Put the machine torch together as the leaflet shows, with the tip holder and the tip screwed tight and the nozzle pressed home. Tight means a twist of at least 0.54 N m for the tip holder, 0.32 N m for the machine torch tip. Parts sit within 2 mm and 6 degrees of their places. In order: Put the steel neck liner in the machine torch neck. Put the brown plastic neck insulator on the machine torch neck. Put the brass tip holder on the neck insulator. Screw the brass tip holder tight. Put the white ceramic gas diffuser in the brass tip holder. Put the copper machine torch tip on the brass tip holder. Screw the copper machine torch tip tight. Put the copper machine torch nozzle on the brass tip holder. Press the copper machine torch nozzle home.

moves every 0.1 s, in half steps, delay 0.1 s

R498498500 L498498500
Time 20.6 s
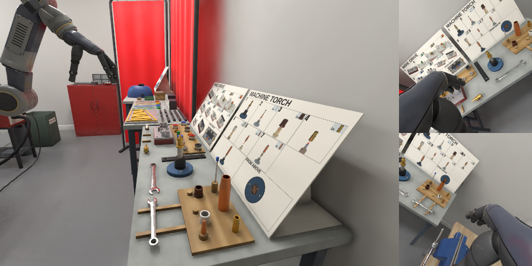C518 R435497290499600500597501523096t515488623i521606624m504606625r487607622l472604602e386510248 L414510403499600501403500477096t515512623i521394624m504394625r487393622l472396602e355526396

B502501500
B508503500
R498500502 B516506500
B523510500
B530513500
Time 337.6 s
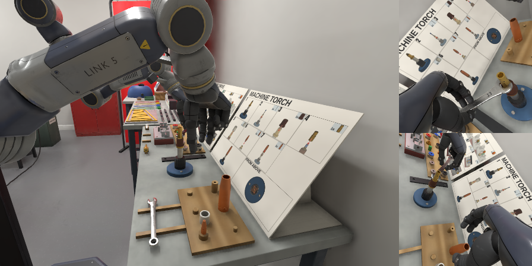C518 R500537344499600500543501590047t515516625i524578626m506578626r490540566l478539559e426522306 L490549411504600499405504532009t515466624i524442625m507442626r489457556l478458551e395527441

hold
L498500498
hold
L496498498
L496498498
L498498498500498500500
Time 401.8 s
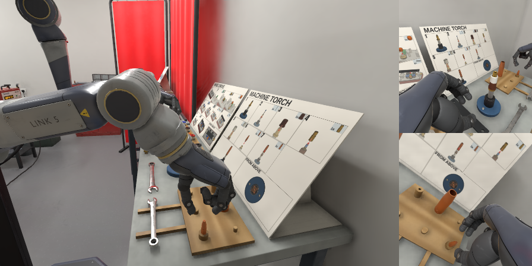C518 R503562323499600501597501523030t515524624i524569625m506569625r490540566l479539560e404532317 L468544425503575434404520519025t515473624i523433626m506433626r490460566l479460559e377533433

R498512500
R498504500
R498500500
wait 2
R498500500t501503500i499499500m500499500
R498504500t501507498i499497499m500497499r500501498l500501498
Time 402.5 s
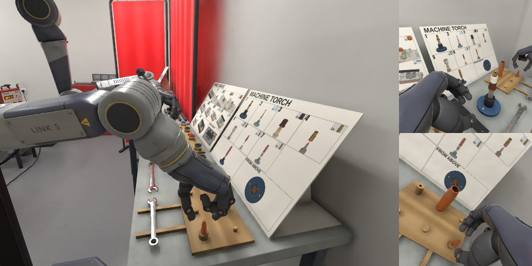C518 R503565323499600501597501523030t515524624i524569625m506569625r490540566l479539560e403532317 L468544425503575434404520519025t515473624i523433626m506433626r490460566l479460559e377533433

R498508500t500502500i500499500m500499500r500501500l500501500
R498510500t500504500i500498500m500498500r500500499l500500499
R498512498t500498501i500501501m500501501r500500501l500500501
R498514498t500504500i500498500m500498500r500500499l500500499
R496516500t500499500i500499500m500499500r500500501l500500501
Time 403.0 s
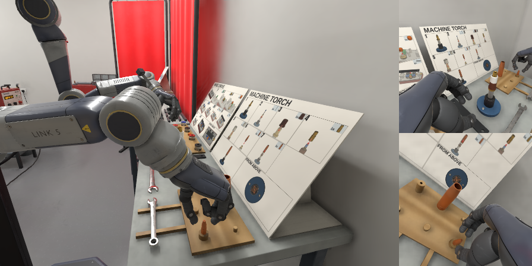C518 R503568323499600501597501523024t515529624i523568625m506567625r490540565l479539559e403532317 L468544425503575434404520519025t515473624i523433626m506433626r490460566l479460559e377533433

R496516500i500499500m501500500
R498514500i500499500m500499500
R498512500i500501500m500501500
R498508500t500504499i500498499m500498499r500500499l500500499
R496506500t500501500i500499500m500499500r499500500l500499500
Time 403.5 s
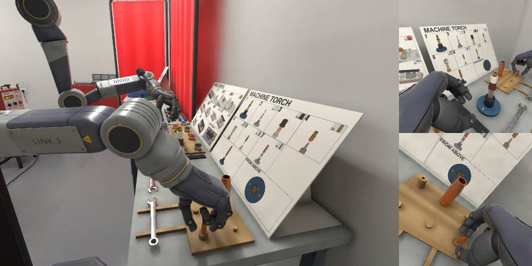C518 R503572323499600501597501523023t515528624i524566625m506566625r490540566l479539560e402533318 L468544425503575434404520519025t515473624i523433626m506433626r490460566l479460559e377533433

Rt500502500i500498500l500500499
Rt500505499i500497500m500497500r500500498l500500498
Rt501510498i499495499m500495499r500500497l501500497
Rt500498501i500501501m500501501r500500501l501500501
Rt500498502i500498501m500498501
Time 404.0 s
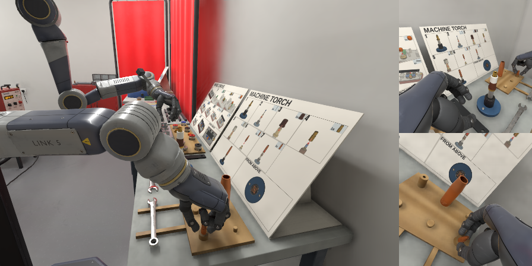C518 R503573323499600501597501523013t515535623i523562625m507562625r490540564l479539557e401533318 L468544425503575434404520519025t515473624i523433626m506433626r490460566l479460559e377533433

Rt499499502i501497501m500496501l500500502
Rt500504500i500494500
Rt500506500i500493500m500494500
Rt500506500i500493500m500494500
Rt500503500i500493500m500496500
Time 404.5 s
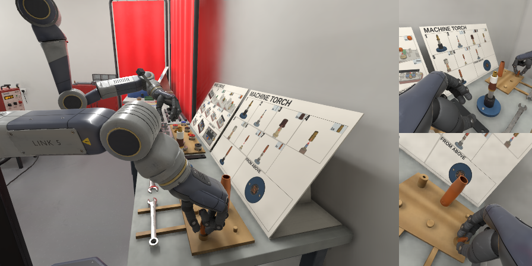C518 R503573323499600501597501523006t515536625i524557626m507557626r490540566l479539559e401533318 L468544425503575434404520519025t515473624i523433626m506433626r490460566l479460559e377533433

Rt500504498i499497498m500498498
Rt501509496i499497498m499496497r500500497l500500498
Rt501510496i499498498l501500497
Rt501509497r500500497
Rt500507498i499496499m500495498r500500497l501501497
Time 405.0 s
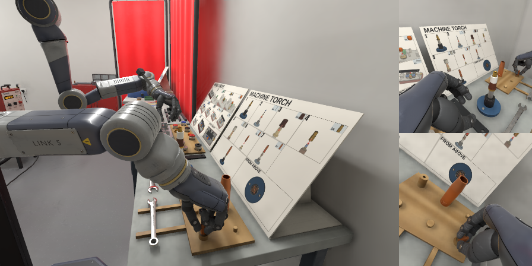C518 R503573323499600501597501523001t516539624i524554625m506556625r490540563l479539557e401533318 L468544425503575434404520519025t515473624i523433626m506433626r490460566l479460559e377533433

Rt499506499r500500497
Rr500500497l500500498
Rt499505499i499497499r500501497l500501498
Rm500496498r500501498
hold
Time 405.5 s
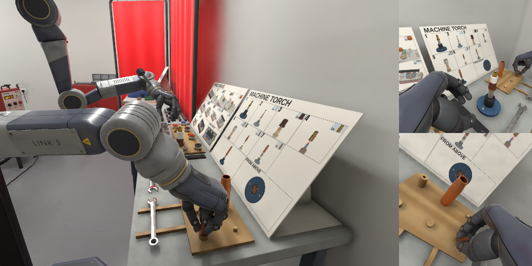C518 R503573323499600501597501523002t516538625i524554626m506556626r490541559l479540554e401533318 L468544425503575434404520519025t515473624i523433626m506433626r490460566l479460559e377533433

Rt499506498r500501499
hold
hold
hold
hold
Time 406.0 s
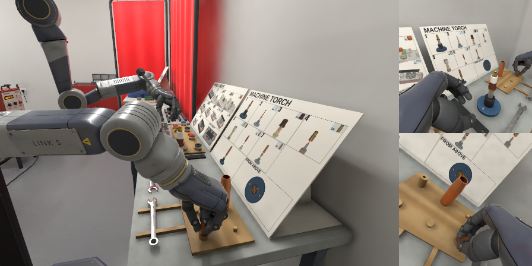C518 R503573323499600501597501523002t516538624i524554626m506556626r490542558l479541553e401533318 L468544425503575434404520519025t515473624i523433626m506433626r490460566l479460559e377533433

hold
hold
hold
R498496500
R500494500
R500492498
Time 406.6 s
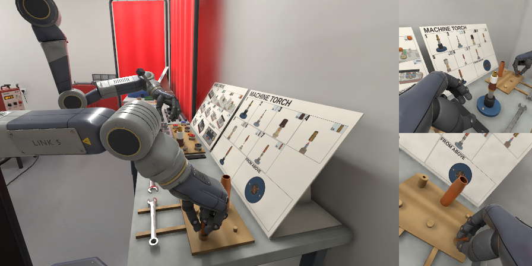C518 R503573323499600501597501523002t516538624i524554626m506556626r490542558l479541553e401533318 L468544425503575434404520519025t515473624i523433626m506433626r490460566l479460559e377533433

R498490498
R498488498t498506498
R498488500
R498488500e503498492
R496488502
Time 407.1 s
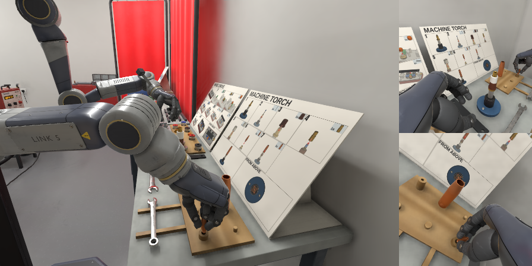C518 R503570323499600501597501523002t515538624i524554626m506556626r490542558l479541553e402533318 L468544425503575434404520519025t515473624i523433626m506433626r490460566l479460559e377533433

R496488502
R498492502
hold
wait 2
R498496500
R496492498
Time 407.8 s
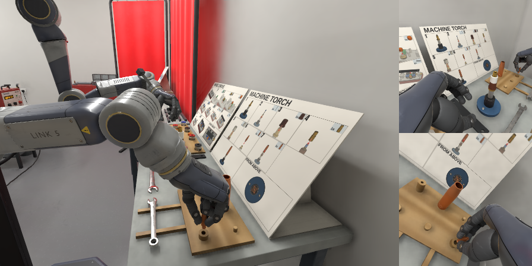C518 R503568323499600501597501523002t515538624i524554626m506556626r490542558l479541553e402532317 L468544425503575434404520519025t515473624i523433626m506433626r490460566l479460559e377533433

R496486498
R496482500
R498478502
R498474502
R496468500
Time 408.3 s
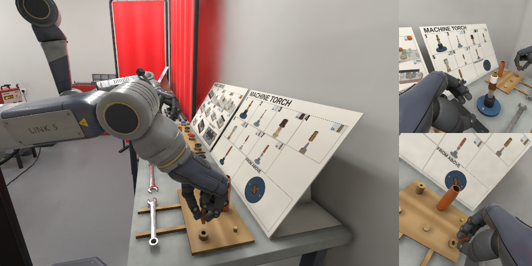C518 R502564323499600501597501523002t515538624i524554626m506556626r490542558l479541553e403532316 L468544425503575434404520519025t515473624i523433626m506433626r490460566l479460559e377533433

R494464503
R493462511
R494460519500498500500
R491460525500492500500
R490460533500486500500
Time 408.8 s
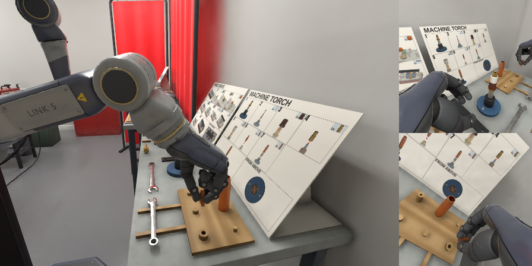C518 R502555325499600501597501523002t515538624i524554626m506556626r490542558l479541553e405532316 L468544425503575434404520519025t515473624i523433626m506433626r490460566l479460559e377533433

R489462540500484500500
R489464542500484500500
R487464544500482500500
R487462546500480500500
R487462546500482502500
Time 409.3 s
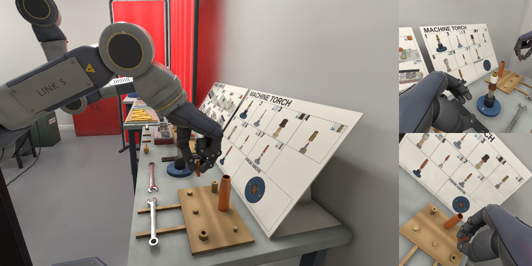C518 R499545336499600500593501537002t515538624i524554626m506556626r490542558l479541553e409531315 L468544425503575434404520519025t515473624i523433626m506433626r490460566l479460559e377533433

R488460548500482500500
R488460548502480500500
R488462550502480500500
R486466552500480500500
R484472554500480500500
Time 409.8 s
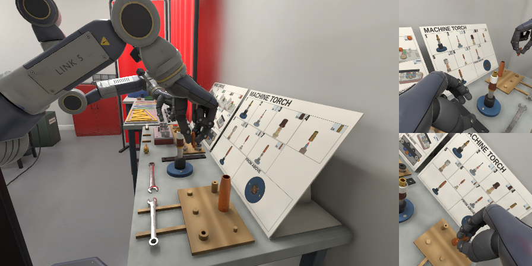C518 R496535349499600500584501553002t515538624i524554626m506556626r490542558l479541553e416528315 L468544425503575434404520519025t515473624i523433626m506433626r490460566l479460559e377533433

R485480556500482500500e526490499
R485488558500482500500
R483494560500480500500
R483498560502482500500
R483496556502482500500
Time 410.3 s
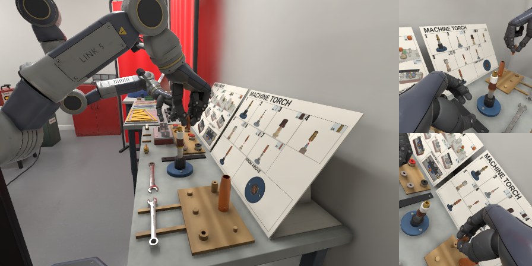C518 R492530365499600499573501568002t515538624i524554626m506556626r490542558l479541553e422526316 L468544425503575434404520519025t515473624i523433626m506433626r490460566l479460559e377533433

R482494552500482500500
R484496550500484500500
R486498548502486500500
R485498546502486500500
R485498542500486500500
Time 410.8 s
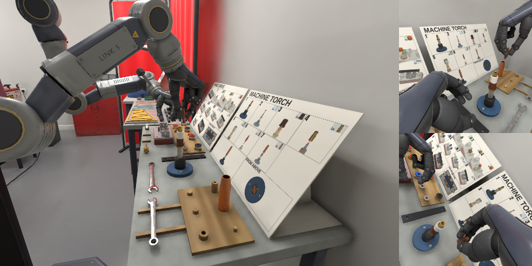C518 R488529379499600500562501578002t515538624i524554626m506556626r490542558l479541553e426524319 L468544425503575434404520519025t515473624i523433626m506433626r490460566l479460559e377533433

R488498538500492500500
R490500533
R491508527
R492514519
R493518509
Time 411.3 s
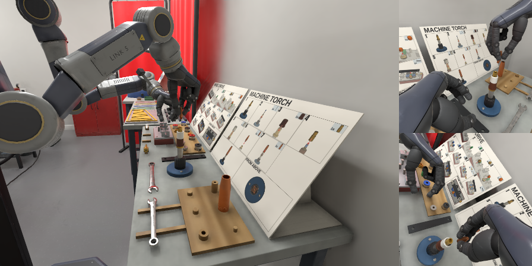C518 R485530390499600500556501583002t515538624i524554626m506556626r490542558l479541553e429523322 L468544425503575434404520519025t515473624i523433626m506433626r490460566l479460559e377533433

R496516502
R500512498
R500506496
hold
hold
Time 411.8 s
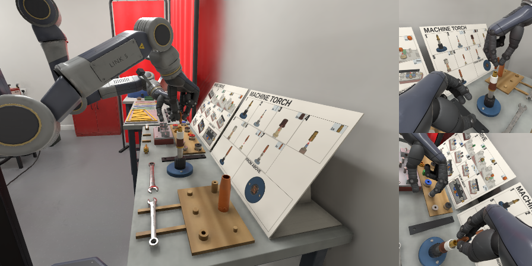C518 R485534391499600500556501583002t515538624i524554626m506556626r490542558l479541553e427524322 L468544425503575434404520519025t515473624i523433626m506433626r490460566l479460559e377533433

hold
R496504500498498500500
R496508500496498500500
R496508500496500500500
R496506500496500502500
hold
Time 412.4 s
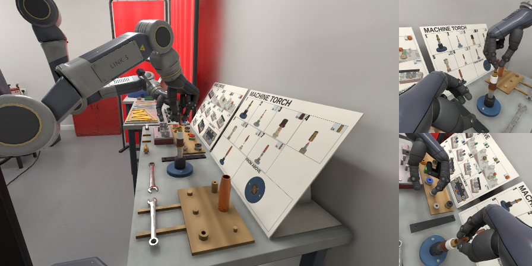C518 R484535391498600498556503583002t515538624i524554626m506556626r490542558l479541553e427524322 L468544425503575434404520519025t515473624i523433626m506433626r490460566l479460559e377533433

R498500498498500500500
R498498498
hold
hold
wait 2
R498500500498500500500
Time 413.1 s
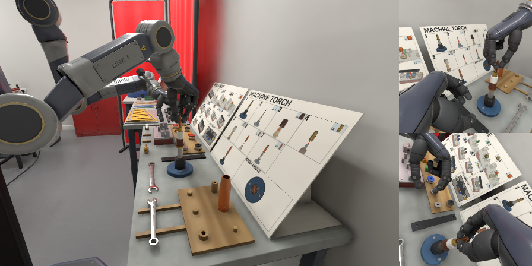C518 R484536391497600496556505583002t515538624i524554626m506556626r490542558l479541553e427524323 L468544425503575434404520519025t515473624i523433626m506433626r490460566l479460559e377533433

R498500500498500502500
R498502500
hold
R498502500
hold
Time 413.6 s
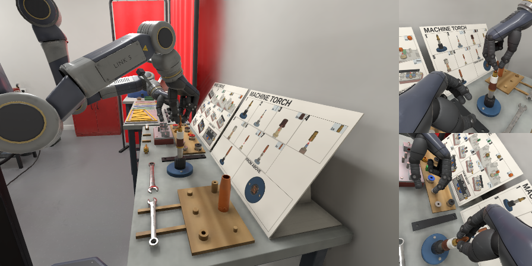C518 R484537392496600495556506583002t515538624i524554626m506556626r490542558l479541553e428524323 L468544425503575434404520519025t515473624i523433626m506433626r490460566l479460559e377533433

hold
R498500498
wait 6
R496498500
hold
hold
hold
hold
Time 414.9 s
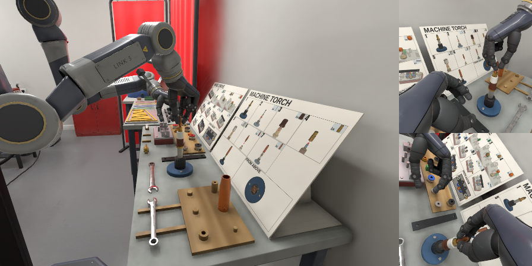C518 R484537392496600495556506583002t515538624i524554626m506556626r490542558l479541553e428524323 L468544425503575434404520519025t515473624i523433626m506433626r490460566l479460559e377533433

Rt499507498
Ri499496499m500495498l500500499
R498500500t500508497i499496498r500501499l500501499
Rr500501498l500501499
R496502498500504500500l500501499
R496502498500516500500t500507498i499497499l500500499
R498500500498528500500t500508498
R498500500498532500500
R496502498500532500500
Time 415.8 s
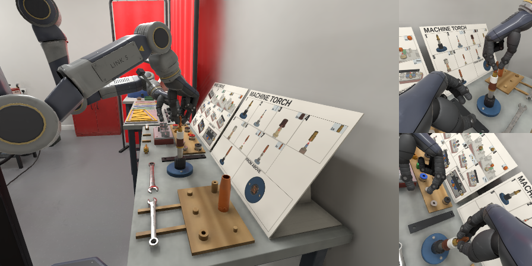C518 R484537392496600495567507574001t514538624i523554625m506556626r490542556l478542551e427524324 L468544425503575434404520519025t515473624i523433626m506433626r490460566l479460559e377533433

R496502498500532500500
R498500500500532500500
R498500500500530500500
R498500498500530500500
R498500498500532500500
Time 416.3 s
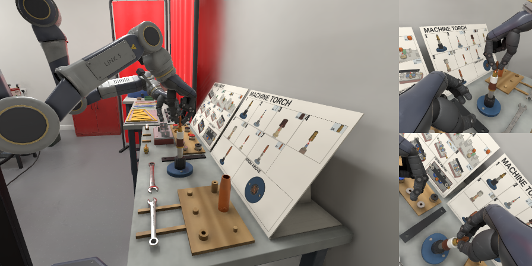C518 R484537392495600497586506551001t514539624i523554625m506556626r490542556l478542551e425525326 L468544425503575434404520519025t515473624i523433626m506433626r490460566l479460559e377533433

R498500500500532500500
R498502500500532500500
R498500498500532500500
R498500498500532500500
R498500500498530500500
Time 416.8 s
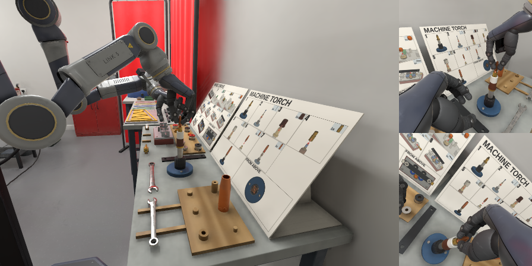C518 R485537392494600499597506522001t514539624i523554626m506557626r490542556l478542551e425525330 L468544425503575434404520519025t515473624i523433626m506433626r490460566l479460559e377533433

R498500498498530500500
R498500498500532500500t501507498m500493497r499501499
R498500498500532500500
R498500498500530500500
R498500498500530500500
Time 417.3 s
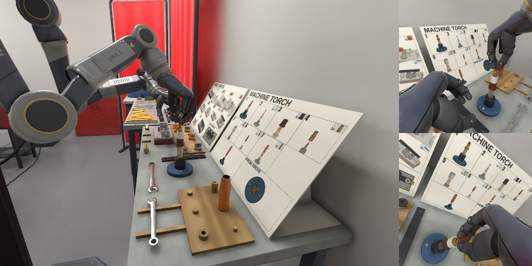C518 R485537392494600500600506493001t515539624i523554626m507556626r490543556l478542551e426524334 L468544425503575434404520519025t515473624i523433626m506433626r490460566l479460559e377533433

R498500498500532500500
R498500498500532500500
R498500498500532500500
R498500498500532500500
R498500498500526500500
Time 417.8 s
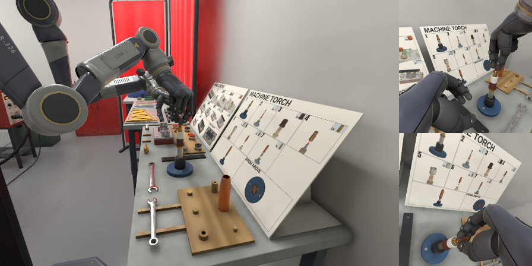C518 R485537392494600502593506463001t515539624i523554626m507556626r490543556l478542551e428522339 L468544425503575434404520519025t515473624i523433626m506433626r490460566l479460559e377533433

R498500498500514500500
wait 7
R498498498
hold
R498496498
hold
R498496498
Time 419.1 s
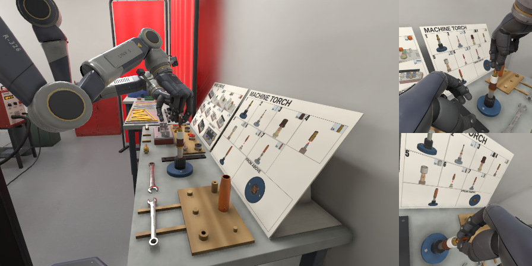C518 R485537392494600503589506455001t515539624i523554626m507556626r490543556l478542551e429521342 L468544425503575434404520519025t515473624i523433626m506433626r490460566l479460559e377533433

hold
R498494498
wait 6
R498498498t501507497m499492496
hold
hold
hold
R498498498
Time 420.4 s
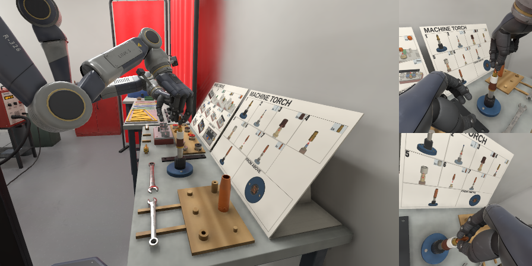C518 R485537392494600503589506455001t515539624i523554626m506556626r490543556l478542551e429521342 L468544425503575434404520519025t515473624i523433626m506433626r490460566l479460559e377533433

hold
hold
hold
R498498498
hold
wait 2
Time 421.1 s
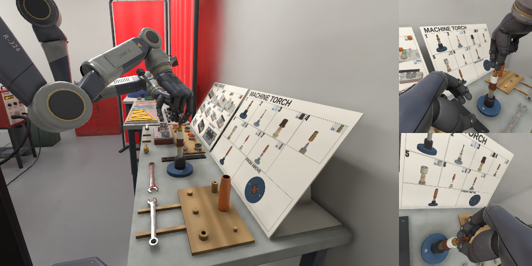C518 R485537392494600503589506455001t516538624i523554626m506555626r490543556l478542551e429521342 L468544425503575434404520519025t515473624i523433626m506433626r490460566l479460559e377533433

Rt500506498i500498499m500494497
Rt500502500i500499500m500498499
R496496498t500499500i500501500m500501500
Rt500498500i499502500m500502500
Rt500497500i500503500m500503500
Rt500495500i500504500m500504500
R498498496t500490500i501512499m500511499r500499502l500500502
Ri500513499m500510499r500498506l500499504
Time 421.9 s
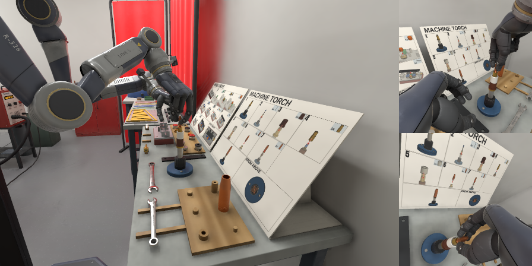C518 R485537392494600503589506455009t515535624i524558626m506559626r490543556l478542551e429521342 L468544425503575434404520519025t515473624i523433626m506433626r490460566l479460559e377533433

Ri500508500m500506500r500499504l501497504
Ri500501500m500501500r501497504l501498505
Rm500499500r501498504l500500503
Rl500501503
Rr500500502l501500502
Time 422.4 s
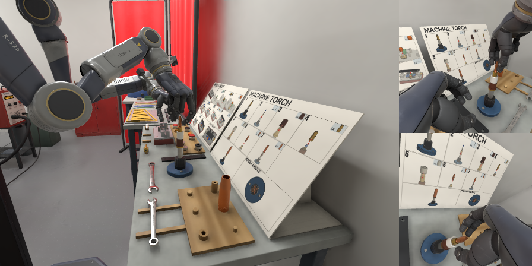C518 R485537392494600503589506455026t515527624i524568625m506568625r490539562l478539557e429521342 L468544425503575434404520519025t515473624i523433626m506433626r490460566l479460559e377533433

Rr499501502
hold
Rt500498500i500501500m500501500
R498498498500498500500r500500501
R498498498500496500500t500497500i500502500m500503500
R498498498500492500500
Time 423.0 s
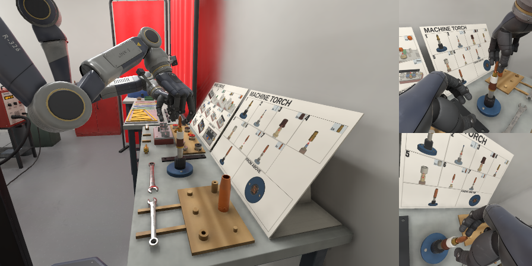C518 R485537392494600503589506456029t515525624i524569625m506568625r490540566l479539559e429521342 L468544425503575434404520519025t515473624i523433626m506433626r490460566l479460559e377533433

R498496498500488498500t500497500i500503500m500503500
R498496498502484498500t500498500
R498494498502480498500t500497500i500503500m500503500
R498492498500476498500
R500494498500474498500t500497500i500503500m500503500
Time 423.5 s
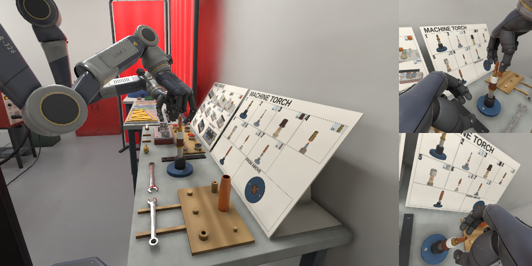C518 R485536392495600502595505469037t515521624i524572625m506573625r490540566l479539559e428522339 L468544425503575434404520519025t515473624i523433626m506433626r490460566l479460559e377533433

R500494498500472500500
R498492498500470500500t500497500i500503500m500503500
R498490498502470498500m500502500
R498492498502468498500t500497500i500503500m500503500
R498492498502468498500
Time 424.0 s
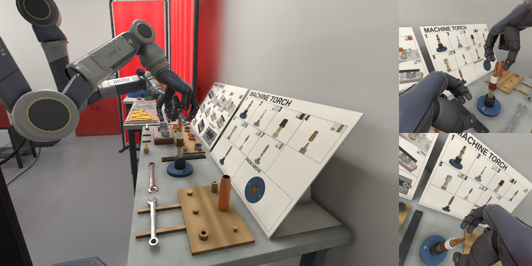C518 R485534392496600501600504497044t515517624i524576625m506577625r490540566l479539559e426524335 L468544425503575434404520519025t515473624i523433626m506433626r490460566l479460559e377533433

R498492498502468498500t500497500i500503500m500503500
R498492498500468498500
R498494498500470498500t500497500i499503500m500502500
R498492498502472498500
R498492498502474498500t500497500i500503500m500503500
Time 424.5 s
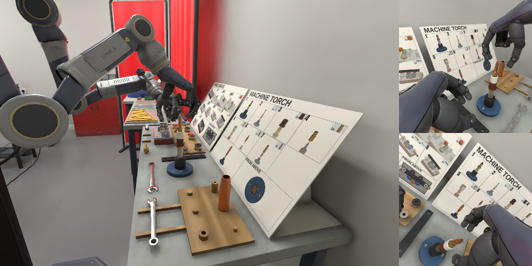C518 R485532392497600500596502527052t515514624i524580625m506580625r490540566l479539559e425525331 L468544425503575434404520519025t515473624i523433626m506433626r490460566l479460559e377533433

R498494498500476498500
R498494498500478498500t500497500i500502500m500503500
R498496498500482500500i500502500
R498496498500484500500t500497500i500502500m500502500
R500496498502488500500i500502500m500502500
